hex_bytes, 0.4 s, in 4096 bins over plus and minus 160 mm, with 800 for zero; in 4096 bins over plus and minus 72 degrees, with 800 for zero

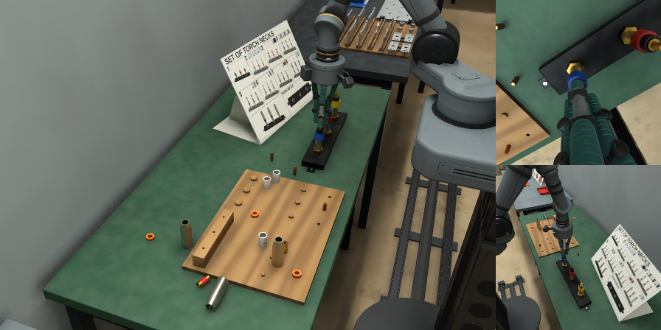R 217 755 1297, 0 100 0, 19 0 98, 15. Base. Camera 892, 0 58 82, 100 0 0

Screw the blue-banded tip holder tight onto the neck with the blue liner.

8008008007FE7FF9DBFFC800800800
